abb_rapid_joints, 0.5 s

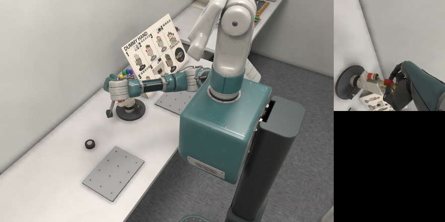R joints 41 33 -55 103 -7 -102 26, 571 -217 960, 1 -71 -70, 100 0 2, 4, tips 18 33 106, 18 60 108, 6 44 63, -10 42 56, -22 42 51. Torso joints 775. Base. Camera -84 516 1809, 35 -61 -71, -87 -50 0
MoveAbsJ [40.9,32.5,-55.0,103.2,-6.5,-101.6,25.9], vmax, fine, tool0;
g_MoveTo 4.3;
Set_thumb [17.5,32.9,105.9];
Set_index [18.3,59.9,108.1];
Set_middle [6.3,44.5,62.8];
Set_ring [-9.6,42.2,56.1];
Set_little [-21.7,41.7,50.9];
Set_torso [775.3];
Set_base [0.0,0.0,0.0];

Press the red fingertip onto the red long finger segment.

MoveAbsJ [40.6,32.3,-54.8,98.5,-6.9,-96.7,26.5], vmax, fine, tool0;
g_MoveTo 0.0;
Set_thumb [17.3,35.6,104.2];
Set_index [19.3,55.1,105.6];
Set_middle [6.3,44.5,62.7];
Set_ring [-9.7,41.9,56.4];
Set_little [-21.4,41.7,51.1];
